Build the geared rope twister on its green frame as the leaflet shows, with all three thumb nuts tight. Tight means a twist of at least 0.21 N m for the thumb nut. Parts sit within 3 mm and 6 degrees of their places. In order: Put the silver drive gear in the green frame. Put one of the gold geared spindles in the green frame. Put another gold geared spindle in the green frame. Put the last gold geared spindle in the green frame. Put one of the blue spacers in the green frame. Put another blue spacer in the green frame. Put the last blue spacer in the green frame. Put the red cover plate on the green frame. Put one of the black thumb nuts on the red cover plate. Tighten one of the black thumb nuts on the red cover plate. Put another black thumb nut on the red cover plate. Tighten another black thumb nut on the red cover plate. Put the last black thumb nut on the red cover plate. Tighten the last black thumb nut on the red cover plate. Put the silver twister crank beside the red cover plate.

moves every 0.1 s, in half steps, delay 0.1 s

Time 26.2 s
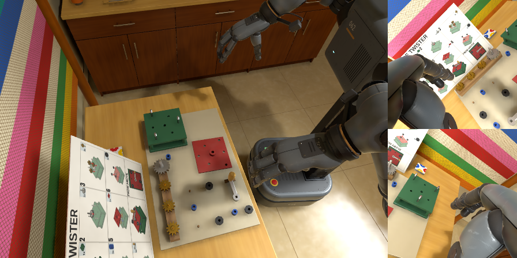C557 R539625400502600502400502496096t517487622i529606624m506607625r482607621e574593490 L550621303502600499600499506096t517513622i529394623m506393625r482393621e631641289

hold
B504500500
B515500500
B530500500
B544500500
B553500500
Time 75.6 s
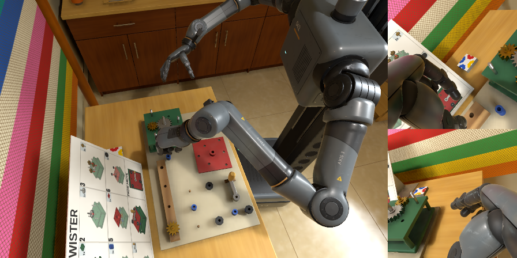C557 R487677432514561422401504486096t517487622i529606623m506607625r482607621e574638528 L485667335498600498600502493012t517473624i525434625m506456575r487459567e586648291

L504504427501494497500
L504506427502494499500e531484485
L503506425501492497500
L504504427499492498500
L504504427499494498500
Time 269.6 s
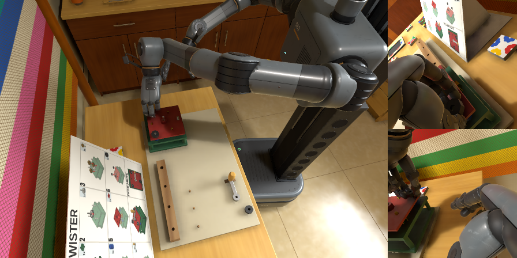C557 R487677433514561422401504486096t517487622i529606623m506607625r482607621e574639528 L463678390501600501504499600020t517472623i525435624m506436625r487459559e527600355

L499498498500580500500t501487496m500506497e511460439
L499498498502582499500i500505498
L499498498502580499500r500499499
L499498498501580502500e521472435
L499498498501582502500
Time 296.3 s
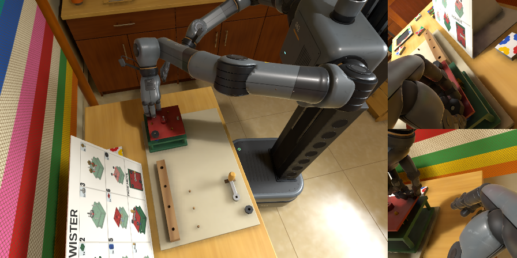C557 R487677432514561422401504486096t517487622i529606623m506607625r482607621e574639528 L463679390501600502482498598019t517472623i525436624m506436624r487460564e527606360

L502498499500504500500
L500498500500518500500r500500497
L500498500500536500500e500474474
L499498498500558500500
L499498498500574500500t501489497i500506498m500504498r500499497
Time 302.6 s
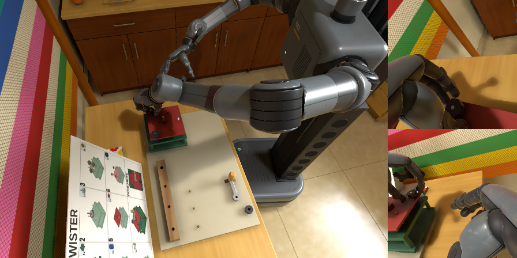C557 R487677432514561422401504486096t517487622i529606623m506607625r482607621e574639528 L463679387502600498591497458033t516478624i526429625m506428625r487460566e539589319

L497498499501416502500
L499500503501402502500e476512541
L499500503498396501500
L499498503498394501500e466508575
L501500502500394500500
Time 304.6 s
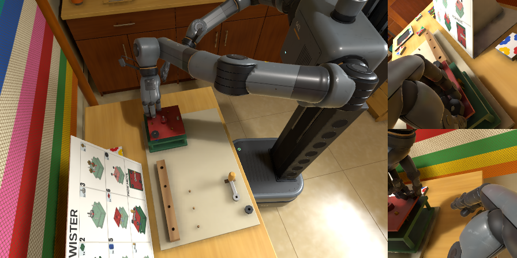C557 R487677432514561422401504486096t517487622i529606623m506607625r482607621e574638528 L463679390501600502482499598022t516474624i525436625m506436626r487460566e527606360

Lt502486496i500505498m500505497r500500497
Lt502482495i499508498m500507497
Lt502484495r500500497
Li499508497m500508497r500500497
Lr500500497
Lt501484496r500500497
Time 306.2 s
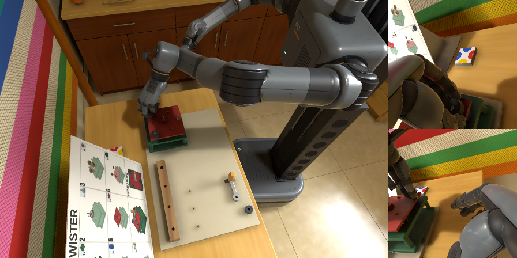C557 R487677432514561422401504486096t517487622i529606623m506607625r482607621e574639528 L464679389502600501561498579019t516471624i525436624m506436624r487458556e529596341

L499498498500582500500
L499498498501582502500
L498498497501580502500e527486437
L498498497500580500500
L498498497500582500500
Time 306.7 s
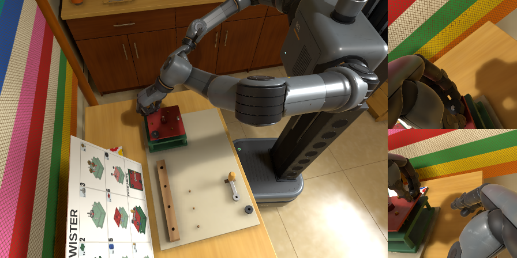C557 R487677432514561422401504486096t517487622i529606623m506607625r482607621e574638528 L463679388502600499599498515019t517471624i525436624m506436624r487458556e535591325

L497498499503582501500e524494459
L497498499503582501500
L499498498500580500500
L499498498500566500500e502466515
L497498499501552502500
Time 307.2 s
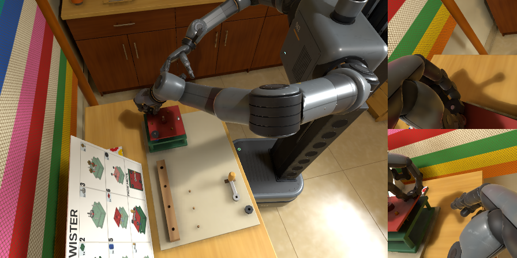C557 R487677432514561422401504486096t517487622i529606623m506607625r482607621e573639528 L462679387501600498584498446019t517471624i525435624m506436624r487458556e539587320

L496498498501542502500e496486517
L497498499500542500500e496530486
L496498500500548500500e497574462
L497498499500554500500e497596462
L497498499500560500500
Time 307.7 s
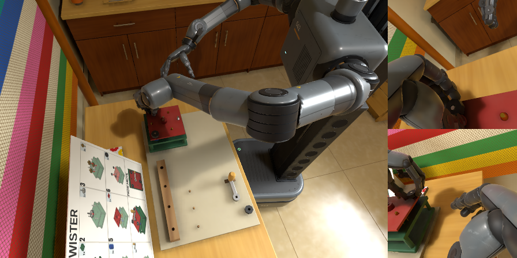C557 R487677432514561422401504486096t517487622i529606623m506607625r482607621e573639528 L462679387500600498553498415019t517471624i525436624m506437624r487458556e538597317

L497498499502570499500
L497498499502578499500
L497498499502582499500
L497498499500582500500e465536576
L498498501500582500500
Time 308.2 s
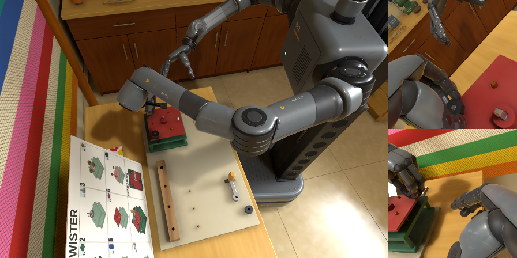C557 R487677432514561422401504486096t517487622i529606623m506607625r482607621e573638528 L461679388498600499485499401019t517471624i525435624m506437624r487458556e532613327

L498498501499576498500
L500498500499562498500t499484495r500499500
L500498500499544498500
L500498500499522498500
hold
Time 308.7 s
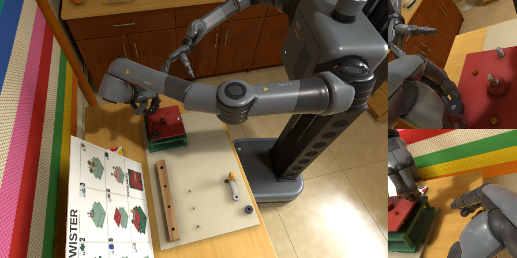C557 R487677432514561422401504486096t517487622i529606623m506607625r482607621e574638528 L460679389499600500440499420018t517471624i525435624m506436624r486457556e527616349

hold
Lt500486496i499508499m500506498
Lt500494498i500503499m500503499
Lt500501500i500500499m500501500
Lt500501500i500499500m500499500
Lt500501500i500498500m500498500
Lt500502500i500498500m500497500
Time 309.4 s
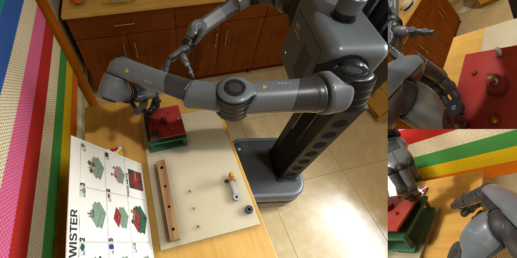C557 R487677432514561422401504486096t517487622i529606623m506607625r482607621e574638528 L460679389499600500440499420023t517473624i525433625m506434625r486457556e527616349

Lt500504500i500496500m500496500
Lt500506500i501494500m500495500r500502504
Lt500504500r500501505
Li500499500r500501505
Lr500501506
hold
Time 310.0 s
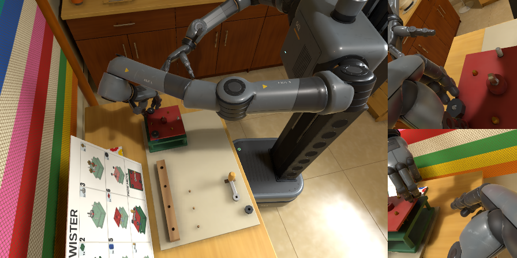C557 R487677432514561422401504486096t517487622i529606623m506607625r482607621e574638528 L460679389499600499440499420034t517478624i526428625m506429625r487459562e527616349

Lr500501504
L500500500498476501500e504486450
L500500500498444501500
L502498496500422500500
Re500500500 L502498496503408501500e538466382
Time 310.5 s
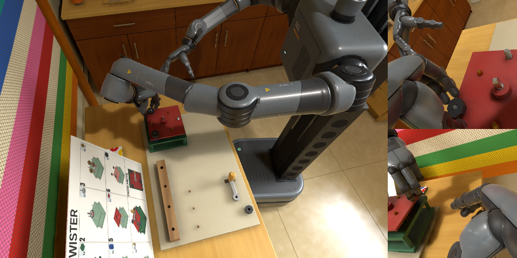C557 R487677433514561422401504486096t517487622i529606623m506607625r482607621e574639528 L460679389499600498463497407033t517478624i526428625m506429625r487460566e529613333

L502498499503398501500
L503498501503404501500e538438429
L502500503501416502500
L501500502501426502500
L501498502503440501500
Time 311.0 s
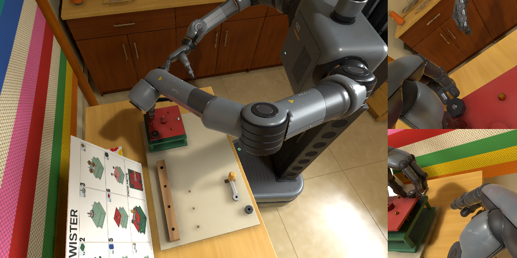C557 R487677432514561422401504486096t517487622i529606623m506607625r482607621e573639528 L461679387500600497545497411033t517478624i526428625m506429625r487460566e538597318

L500498500501452502500
L499498498501456502500
L503500501500456500500e503466512
L504502502500452500500e504514483
L502502499500436500500e502552466
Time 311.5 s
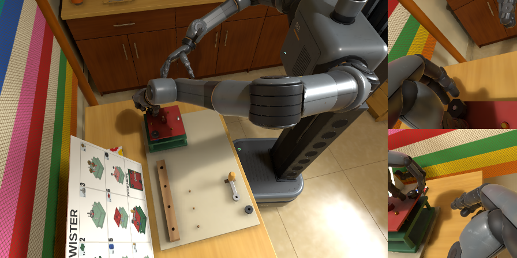C557 R487677433514561422401504486096t517487622i529606623m506607625r482607621e574639528 L462679387501600498579497439033t517478624i526428625m506429625r487460566e539587320

L498500497501418502500
L496498498501404502500
L498498504501396502500e472514543
L498498504499392503500
L499498503498392501500e463510577
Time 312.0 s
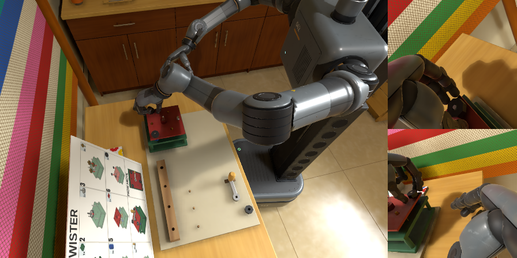C557 R487677432514561422401504486096t517487622i529606623m506607625r482607621e574639528 L463679387502600500598498518033t517478624i526428625m506429625r487460566e534596324

L502500499499390498500
L500500500499392498500e469522590
L504502502497424499500
L503500505497466499500
L503500501
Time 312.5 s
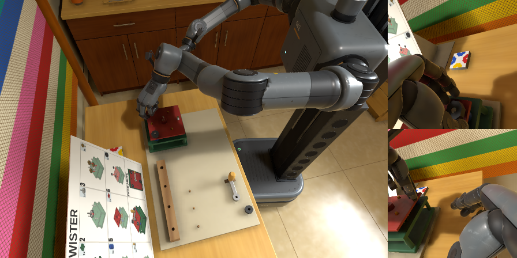C557 R487677433514561422401504486096t517487622i529606623m506607625r482607621e574638528 L463679389501600501552499585033t517478624i526428625m506429625r487460566e528600342

Lt500498500i500501500m500502500
Lt500494500i500505500m500506500
hold
Lt500495500i500505500m500506500
Lt500500499i500505500m500506500
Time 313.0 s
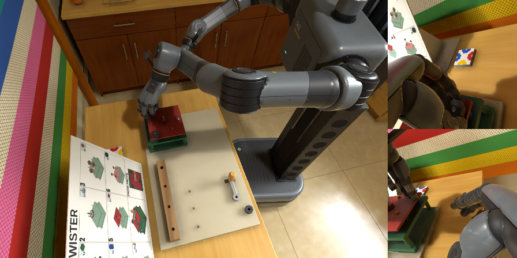C557 R487677432514561422401504486096t517487622i529606623m506607625r482607621e574638528 L464679389501600501551499586024t516474624i525433625m506434625r487460566e528600342

Lt500501500i500505500m500506500
Lt501492498i500503499m500504498
Lt502479494i499507497m500507496r500500498
Lt504468489i499512496m500511494r500500497
Lt504469488i499513496m500513494
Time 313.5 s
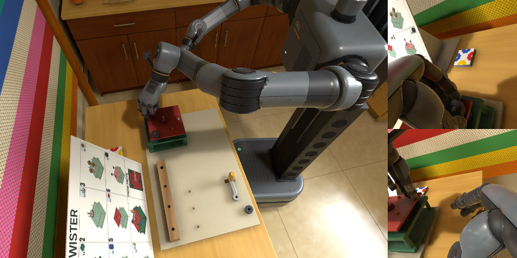C557 R487677432514561422401504486096t517487622i529606623m506607625r482607621e574638528 L464679389501600501551499586019t516472623i525435624m506438624r487460565e528600342

Li499514495r500500497
Li499515495m500514494r500500497
hold
Lr500500497
hold
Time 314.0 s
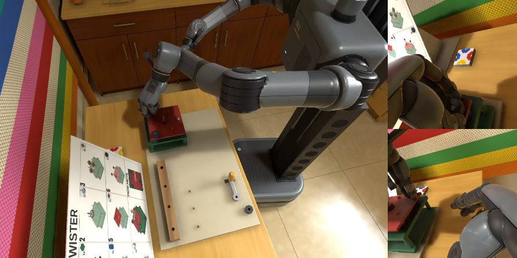C557 R487677432514561422401504486096t517487622i529606623m506607625r482607621e574638528 L464679389501600501551499586017t516470623i525435624m506438624r487460561e528600342

L499498498500508500500
L499498498500518500500r500499498
L499498498500532500500
L499498498500544500500
L499498498500550500500r500499499e515484460
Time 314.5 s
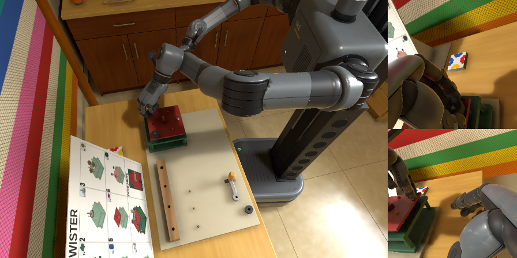C557 R487677432514561422401504486096t517487622i529606623m506607625r482607621e574638528 L464679389502600500569499573017t517470623i525436624m506438624r487459558e529599337

L499498498502552499500
L499498498502554499500
L499498498500554500500e517488459
L499498498501552502500
L497498499501552502500
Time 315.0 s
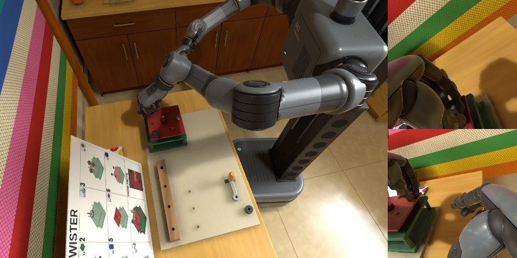C557 R487677432514561422401504486096t517487622i529606623m506607625r482607621e573639528 L463679388502600499595499532017t517470623i525436624m506438624r487458557e533596326

L497498499500552500500
L497498499500552500500e517492471
L497498499500552500500
L499498498502554499500
L499498498502554499500
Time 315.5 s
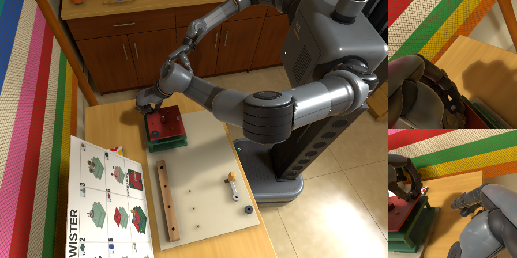C557 R487677432514561422401504486096t517487622i529606623m506607625r482607621e573639528 L463679387502600499599498484017t517470623i525435624m506438624r487458557e538595318

L497498499501552502500e510486489
L500498500500552500500
L500498500500552500500t502471489r500499499
L498498501500546500500
L498496501501534502500
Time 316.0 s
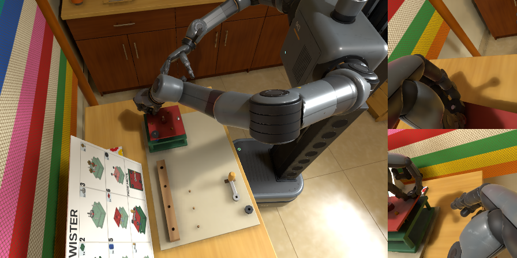C557 R487677432514561422401504486096t517487622i529606623m506607625r482607621e574639528 L462679387501600498581498442017t517470623i525435624m506438624r486457556e539590318

L498496501501520502500
hold
hold
L498498501499508498500
L497498499499516498500
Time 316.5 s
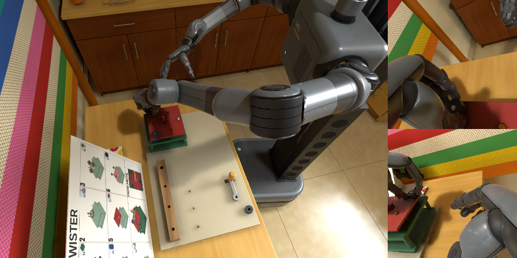C557 R487677432514561422401504486096t517487622i529606623m506607625r482607621e574639528 L462679387501600498574499433017t517470623i525435624m506438624r486457556e539589319

L497498499500524500500
L498498501500530500500
L498498501500534500500
L498498501500536500500e496538493
L498498501500536500500
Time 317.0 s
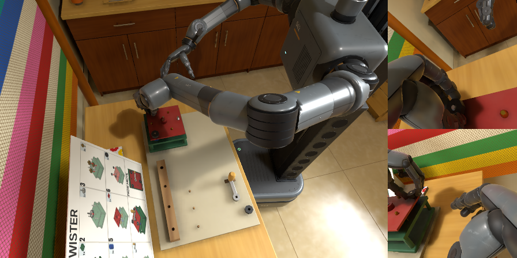C557 R487677432514561422401504486096t517487622i529606623m506607625r482607621e574639528 L461679387500600498553498415017t517470623i525435624m506438624r486457556e538596317

L498498501500536500500t501471489
L498498501500536500500
L500498500500536500500
L500498500502536499500
L500498500502534499500
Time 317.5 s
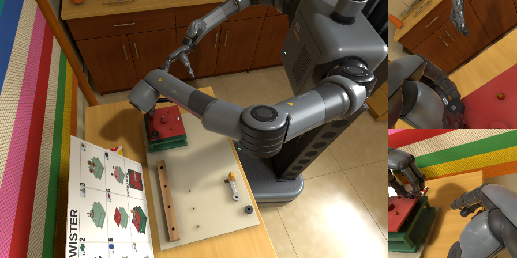C557 R487677432514561422401504486096t517487622i529606623m506607625r482607621e574639528 L461679387500600499523499403017t517470623i525435624m506438624r486457556e536606318

L501498502500528500500e488514519
L501498502500522500500
hold
hold
hold
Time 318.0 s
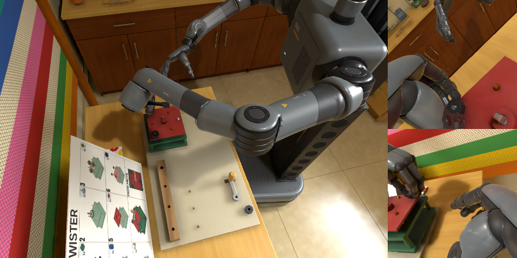C557 R487677432514561422401504486096t517487622i529606623m506607625r482607621e573639528 L461679387499600499508499400017t517470623i525435624m506438624r486457556e534608321

L501498502500508500500
L501498502500518500500
L500498500500526500500t500472489
L500498500500532500500
L501498502498536501500
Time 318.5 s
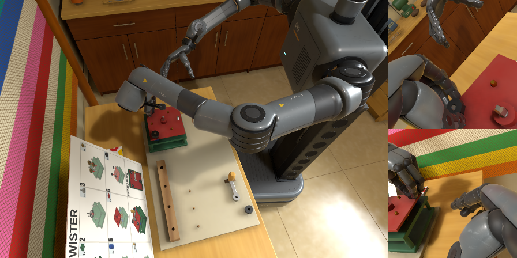C557 R487677432514561422401504486096t517487622i529606623m506607625r482607621e573639528 L460679388499600499491499400017t517470623i525435624m506438624r486457556e532611325

L501498502498536501500
L501498502500536500500e481506549
L501498502500538500500
L500498500498538501500
L502498499499536498500
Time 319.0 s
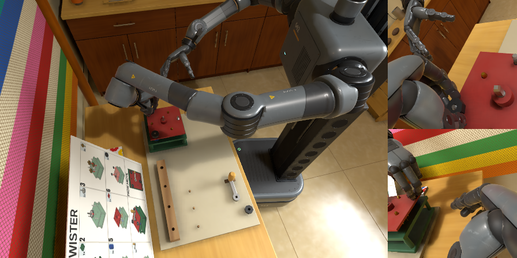C557 R487677432514561422401504486096t517487622i529606623m506607625r482607621e573639528 L460679388498600499458499409017t519470623i525435624m506439624r486457556e528614337

L502498499499528498500t497472488m500512494
L503498501498522501500
hold
L503498501500506500500
hold
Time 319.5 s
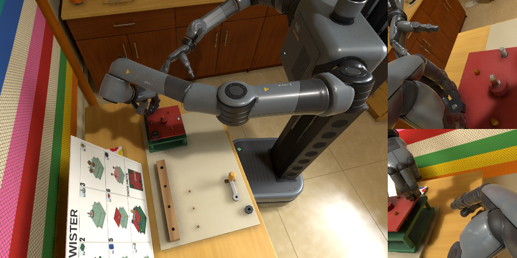C557 R487677432514561422401504486096t517487622i529606623m506607625r482607621e573639528 L460679389499600499445499417017t519470623i525435624m506439624r486457556e527615345

hold
Lt495472489
Le502508499
Le504520495
Le504528495
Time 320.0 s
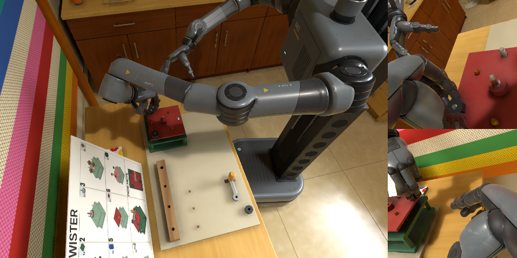C557 R487677432514561422401504486096t517487622i529606623m506607625r482607621e574638528 L460679389499600499445499416017t519470623i525435625m506439624r486457556e527617345

Le503532498
Le506532501
Le506532506
Le505530511
Lt498475491i499514495m500511495e504528514
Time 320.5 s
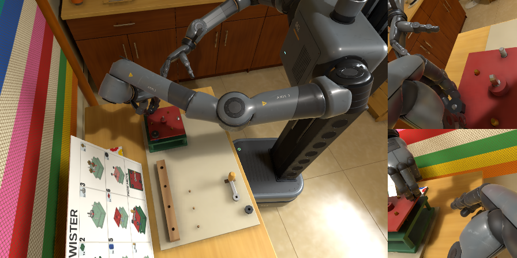C557 R487677432514561422401504486096t517487622i529606623m506607625r482607621e574639528 L460679389499600500445499416017t518470623i525435624m506439624r486457556e528626346

Lt497488497i500507498m500505498
Lt500501500i500499500m500499500
hold
Lt499501500i500498500m500498500
L503500498t499501500i500498500m500498500
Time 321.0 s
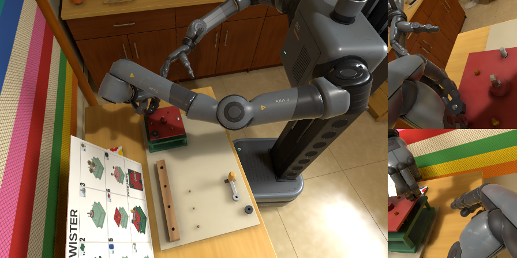C557 R487677432514561422401504486096t517487622i529606623m506607625r482607621e574639528 L460679389499600499445499417021t519473624i525433625m506437624r486457556e529628347

Lt499503500i500496500m500496500
Lt499506500i501494500m500491500r500502504
Lt498506500i500497500m500491500r500503506
Lt499503500m500494500r500502507
Lt499500500i500501500m500499500r500501506
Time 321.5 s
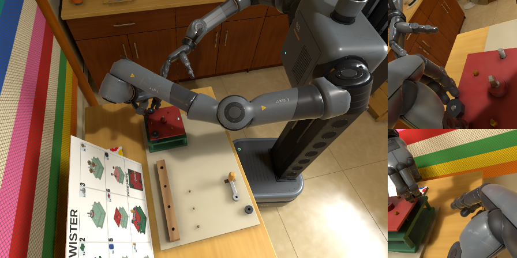C557 R487677432514561422401504486096t517487622i529606623m506607625r482607621e574639528 L460679389499600499444499417035t517479624i526428625m506427624r487460562e529628346

Lr500500504
L500498500500498500500r500500503
L500498500500474500500m500501500
L500500500500438500500e533558423
L501502497500414500500
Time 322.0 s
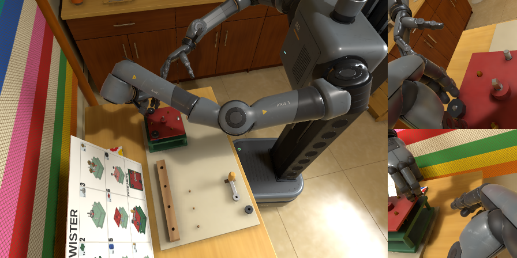C557 R487677433514561422401504486096t517487622i529606623m506607625r482607621e574639528 L460679389499600498463498407033t517478624i526428625m506428624r487460566e532634339

L502500496501404502500e556572416
L502498499501402502500
L501498502501402502500
L499500503500402500500
L501502502503402501500
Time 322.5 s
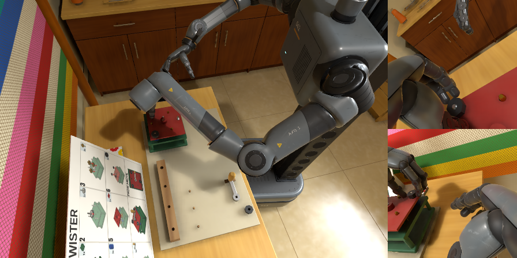C557 R487677432514561422401504486096t517487622i529606623m506607625r482607621e574639528 L461679387501600497550497414033t517478624i526429625m506429624r487460566e545648321

L501500502501402502500
L501500502501402502500
L499498503501424502500
L501500502498464501500
L500500500498490501500
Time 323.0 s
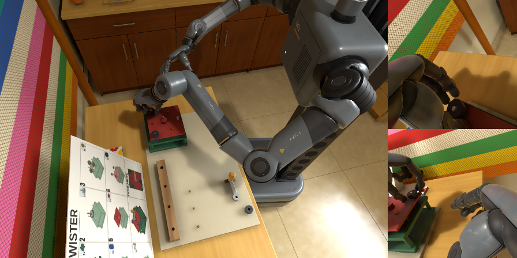C557 R487677432514561422401504486096t517487622i529606623m506607625r482607621e574639528 L462678387501600499595499467033t517478624i526429625m506429624r487460566e550656322

hold
Lt500495500i500505500m500505500
hold
Lt500495500i500505500m500505500
Lt500495500i500505500m500505500
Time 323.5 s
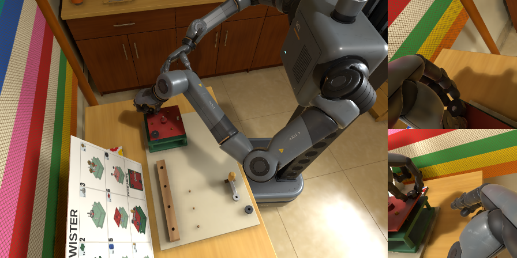C557 R487677432514561422401504486096t517487622i529606623m506607625r482607621e574639528 L462679387501600499595499468024t517474624i525433625m506433624r487460566e550656323

Lt500501500i500505500m500505500
Lt500501500i500501500m500505500
Lm500505500
Lt501486497i499507498m500504498r500500499
Lt502477493i499512497m500507496r500500497
Li499511497
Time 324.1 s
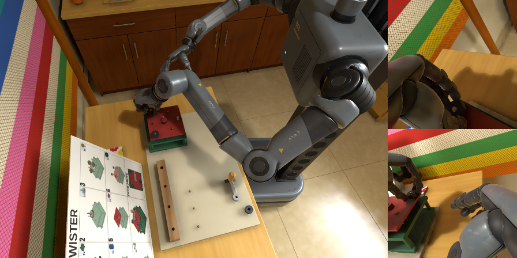C557 R487677432514561422401504486096t517487622i529606623m506607625r482607621e574639528 L462679387501600499595499468019t516472624i525436625m506438624r487460565e550656323

Lt503477493i499512496m500508496r500500497
Lt503478493r500500497
L500500500500504500500r500500497
L500500500500510500500r500500497
L500500500500516500500
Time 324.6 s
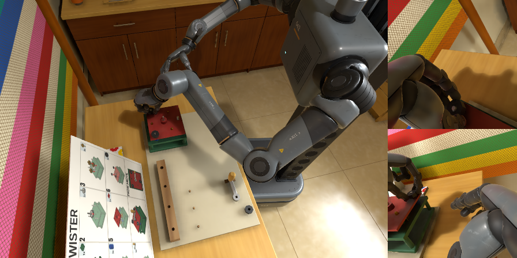C557 R487677432514561422401504486096t517487622i529606623m506607625r482607621e574638528 L462679387501600499594499465018t517472623i525436625m506438624r487460561e550656322

L500500500500524500500r500499497
L500500500500530500500t502477492i499513496m500509496
L500500500500530500500t501474491i499515496m500510496
L498500501500530500500t501472489i499517494m500511495r500499499
L498500501500530500500t500470488m500511495
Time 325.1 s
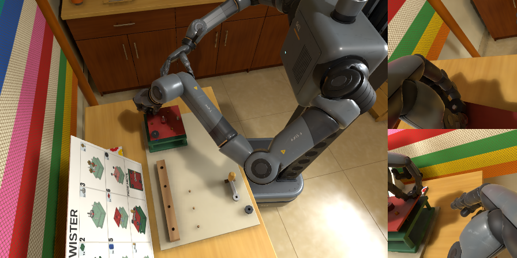C557 R487677432514561422401504486096t517487622i529606623m506607625r482607621e573639528 L462679387501600499582499443017t520471623i525435625m506440623r487459558e550653320

L501500502500532500500t498470488r500499499
L501500502500532500500r500499499
L500498504500532500500
L502500503500532500500t495471489i499518494
L502500503500532500500
